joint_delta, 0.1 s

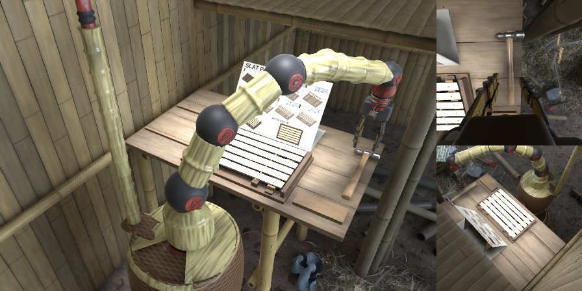R joints 32 27 25 56 0 73 -33, 634 -379 929, -1 1 -100, 1 -100 -1, 50. Torso joints 61. Base. Camera -522 -485 1713, 66 44 -61, 54 -84 -2

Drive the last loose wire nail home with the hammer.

done
